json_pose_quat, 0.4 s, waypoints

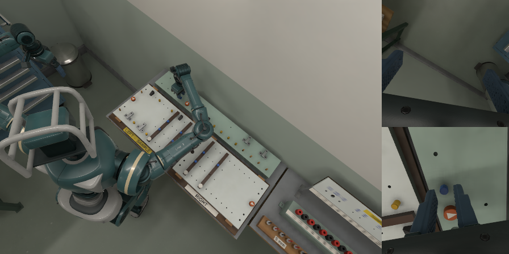R 544 -216 41, 1 0 -100, 93 -37 1, 24. L 339 362 195, 0 0 -100, 0 100 0, 110. Base. Camera -59 -402 1047, 40 6 -91, 34 -94 9
{"right": {"position": [0.544, -0.216, 0.041], "rotation": [0.003, 0.827, 0.562, 0.002], "gripper": 0.024}, "left": {"position": [0.339, 0.362, 0.195], "rotation": [0.000, 0.000, 1.000, 0.000], "gripper": 0.110}, "base": [0.000, 0.000, 0.000]}

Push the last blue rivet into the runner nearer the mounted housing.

{"right": {"position": [0.542, -0.218, 0.021]}}
